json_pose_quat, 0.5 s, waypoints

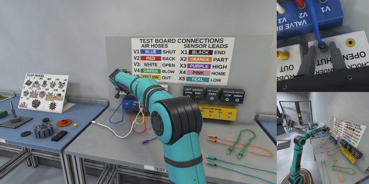R 897 394 190, 76 -9 -64, 11 99 0, 27. Base. Camera -167 163 563, 93 14 -33, 14 -99 -1
{"arm": {"position": [0.897, 0.394, 0.190], "rotation": [0.421, 0.051, 0.905, -0.024], "gripper": 0.027}, "base": [0.000, 0.000, 0.000]}

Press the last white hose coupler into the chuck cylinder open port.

{"arm": {"position": [0.857, 0.397, 0.217], "rotation": [0.422, 0.051, 0.905, -0.023]}}
